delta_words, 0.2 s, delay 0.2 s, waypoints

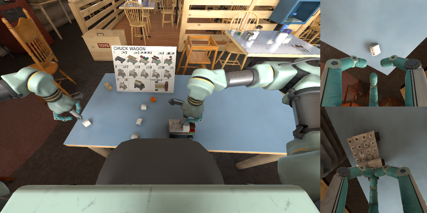R 135 460 272, 0 100 -1, 71 0 70, 4, tips 0 -9 132, 9 5 132, -9 5 132. L -441 479 307, 0 100 0, 88 0 -48, 35, tips 0 26 133, 21 -12 132, -22 -13 133. Base. Head 0 52. Camera 1282, 0 79 62, 100 0 0

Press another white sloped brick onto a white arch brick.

R right 2 down 1 near 2 cw 1 close 4t500508494i487494489m513495491 L left 1 tipaway 0 close 1t500500500i500499500m500500500 B500500500 E501500
